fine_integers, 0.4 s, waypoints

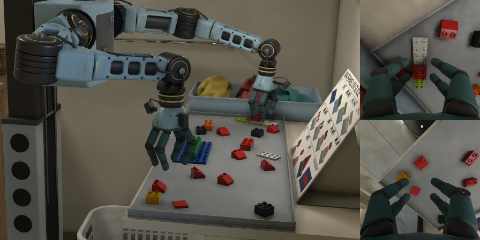R 361 -340 100, 0 0 -100, 64 77 0, 42, tips 18 -30 131, 19 29 131, -19 30 131, -19 -29 131. L 578 371 55, -5 3 -100, -48 -88 0, 41, tips 19 29 131, 19 -28 131, -19 -29 131, -19 29 131. Base. Camera 552 -1675 559, -12 96 -26, 99 13 3
36063,-33977,9992,10714,29514,71,4210,1845,-2951,13076,1857,2878,13067,-1857,2963,13104,-1857,-2912,13126,57817,37131,5461,-30275,7743,815,4095,1883,2877,13082,1857,-2838,13136,-1857,-2851,13138,-1857,2867,13082,0,0,0

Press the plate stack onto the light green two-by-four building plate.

36086,-33976,9971,10715,29514,77,4235,1845,-3017,13071,1857,2963,13064,-1857,2928,13099,-1857,-2949,13117,54720,38833,5571,-30094,7693,1794,4096,1885,2890,13128,1857,-2848,13130,-1857,-2883,13136,-1857,2842,13125,-10,-1,0
